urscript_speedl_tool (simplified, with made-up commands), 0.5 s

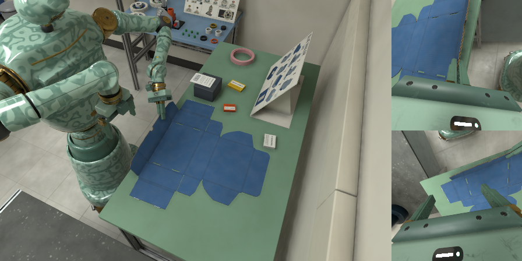R -259 671 569, 0 100 0, 50 0 87, 110. L -162 891 793, 10 67 -73, -81 48 33, 3. Base. Camera 1726, 0 78 62, 100 1 0

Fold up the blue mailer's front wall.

right: speedl(in_tool([0.000, 0.000, 0.000, 0.00, 0.00, 0.00]), a=5)
right: rq_move(0)
left: speedl(in_tool([-0.003, -0.032, 0.002, -0.41, 0.00, -0.34]), a=5)
left: rq_move(255)
set_base([0.000, 0.000, 0.000])
